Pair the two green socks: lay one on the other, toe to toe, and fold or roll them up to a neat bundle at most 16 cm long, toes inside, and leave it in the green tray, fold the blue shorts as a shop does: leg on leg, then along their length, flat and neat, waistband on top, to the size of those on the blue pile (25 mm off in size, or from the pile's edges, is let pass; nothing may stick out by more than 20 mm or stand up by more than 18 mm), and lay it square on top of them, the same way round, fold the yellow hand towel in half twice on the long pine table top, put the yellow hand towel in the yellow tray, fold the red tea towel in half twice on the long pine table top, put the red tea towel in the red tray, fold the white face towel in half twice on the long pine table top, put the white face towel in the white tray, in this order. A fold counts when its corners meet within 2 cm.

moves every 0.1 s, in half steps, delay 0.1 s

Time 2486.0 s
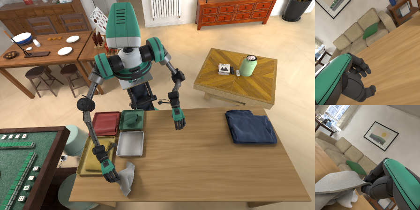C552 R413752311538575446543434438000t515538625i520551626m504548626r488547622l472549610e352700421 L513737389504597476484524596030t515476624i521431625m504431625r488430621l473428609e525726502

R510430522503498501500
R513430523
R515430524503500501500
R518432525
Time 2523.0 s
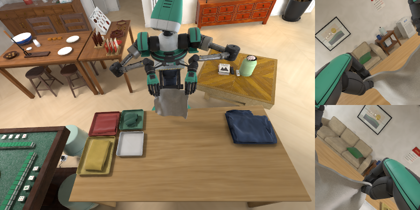C552 R484688424509590457518456412000t515537625i520551626m504549627r488547622l472549610e402689497 L532689424488590458520544588000t514463625i518447626m504450626r488453622l472451609e621672498

L501498502
hold
hold
R500500500
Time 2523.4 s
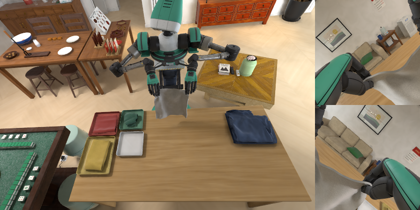C552 R484688425509590457518456412000t515537625i520551626m504549627r488547622l472549610e402689498 L532689425490590457520544587000t514463625i518447626m504450626r488453622l472451609e620672498

hold
hold
hold
hold
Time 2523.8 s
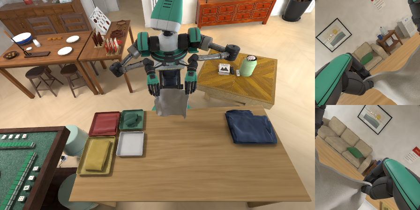C552 R484688425509590457518456412000t515537625i520551626m504549627r488547622l472549610e402689498 L532689425490590457520544587000t514463625i518447626m504450626r488453622l472451609e620672498

hold
hold
hold
hold
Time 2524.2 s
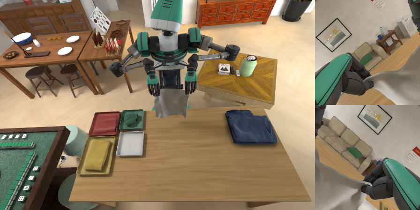C552 R484689425509590457518456412000t515537625i520551626m504549627r488547622l472549610e402689498 L532689425490590457520544587000t514463625i518447626m504450626r488453622l472451609e620672498

hold
hold
hold
hold
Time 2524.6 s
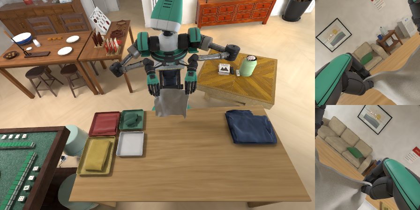C552 R484689425509590457518456412000t515537625i520551626m504549627r488547622l472549610e402689498 L532689425490590457520544587000t514463625i518447626m504450626r488453622l472451609e620672498

hold
hold
hold
hold
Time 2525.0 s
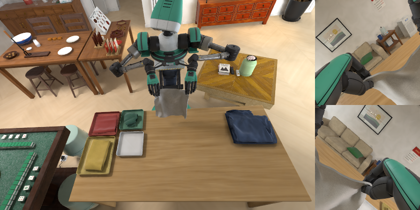C552 R484688425509590457518456412000t515537625i520551626m504549627r488547622l472549610e402689498 L532689425490590457520544587000t514463625i518447626m504450626r488453622l472451609e620672498

hold
hold
hold
B495500500
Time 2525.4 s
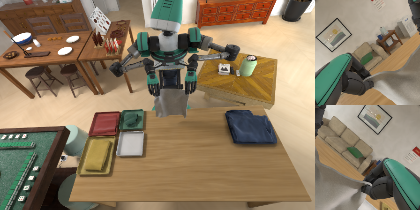C552 R484688425509590457518456412000t515537625i520551626m504549627r488547622l472549610e402689498 L532689425490590457520544587000t514463625i518447626m504450626r488453622l472451609e620672498

B483500501
B468501501
B459501502
B459500502
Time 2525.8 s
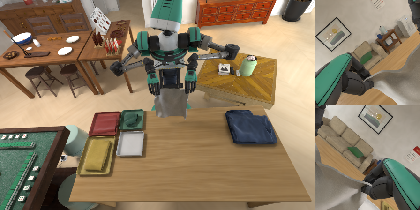C552 R484690430509590458518457412000t515537625i520551626m504549627r488547622l472549610e402689504 L532690430490590458520543588000t514463625i518447626m504450626r488453622l472451609e621672505

B469500501
B485500500
hold
hold
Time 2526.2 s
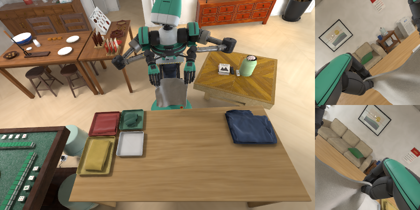C552 R485687447509589456518455412000t515537625i520551626m504549627r488547622l472549610e402689517 L533687447490589456520545587000t514463625i518447626m504450626r488453622l472451609e621672518

hold
hold
hold
hold
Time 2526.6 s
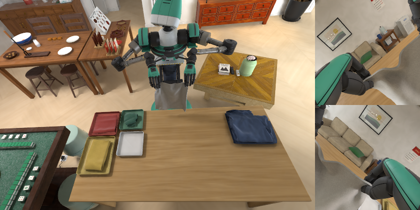C552 R485689444509590457518456412000t515537625i520551626m504549627r488547622l472549610e402689517 L533689444490590457520544588000t514463625i518447626m504450626r488453622l472451609e621672518

hold
hold
hold
hold
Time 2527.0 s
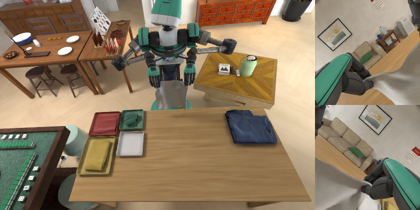C552 R485689444509590457518456412000t515537625i520551626m504549627r488547622l472549610e402689517 L533689444490590457520544588000t514463625i518447626m504450626r488453622l472451609e621672518

hold
hold
R500500504503500501500 L501500504502500499500
R500500511504498500500 L502502510504502499500
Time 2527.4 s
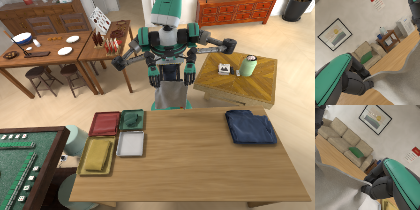C552 R485688445509590457518456412000t515537625i520551626m504549627r488547622l472549610e402689517 L533688445490590457520544588000t514463625i518447626m504450626r488453622l472451609e621672518

R500502523507498502500 L502502523507504497500
R500504534511498502500 L504504533512504498500
R501508542515498505500 L505508541514504497500
R500512547517498506500 L503514544518504496500
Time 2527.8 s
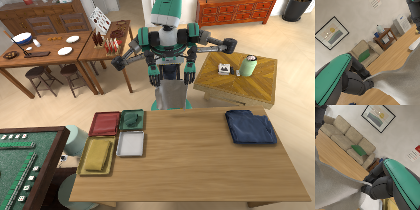C552 R485689449509592462520461410000t515537625i520551626m504548626r488547622l472549610e402688517 L534689449491592462522539589000t514463625i518447626m504450626r488453622l472451609e622671520

R502518546519498506500 L502520544519502495500t503476491
R501524542521498505500 L500524545521500494500
R501534542521498505500 L499532543521500494500
R499540539521500505500 L497540537521500494500
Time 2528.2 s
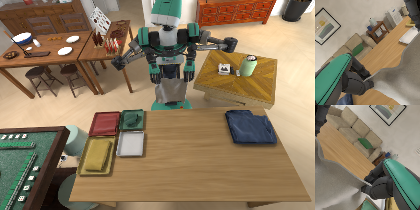C552 R485693459506597475522474406000t515537625i520551626m504548626r488547622l472549610e402688517 L534694459494597475525526593000t514463625i518447626m504450626r488453622l472451609e623670521

R500544530516500503500 L500546528516500496500
R503546518510500503500 L500548517510500498500
R501548508 L501550508e505510507
R500550504 L500550504
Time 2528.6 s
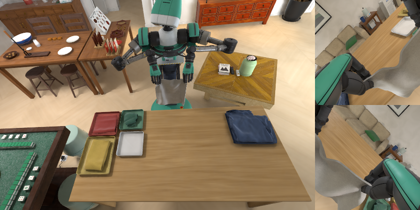C552 R485703466503599486523485404000t515537625i520551626m504548626r488547622l472549610e401690519 L534703465496599486525515596000t514463625i518447626m504450626r488453622l472451609e623673521

R499552503e488512519 L499550503
R501552502e490510519 L499552503
R501548502 L501548502
R501540502 L503542501
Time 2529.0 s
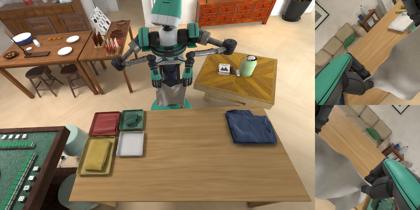C552 R485714467503599486523486404000t515537625i520551626m504548626r488547622l472549610e400693522 L534714466496599487525514596000t514463625i518447626m504450626r488453622l472451609e624676522

R501530502 L503530501
R500518500 L500518500
hold
R500502500
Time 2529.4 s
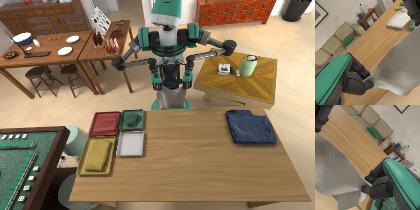C552 R486721467503599486523486404000t515537625i520551626m504548626r488547622l472549610e399695525 L535721466496599486525514596000t514463625i518447626m504450626r488453622l472451609e624678523

R500500500
hold
hold
hold
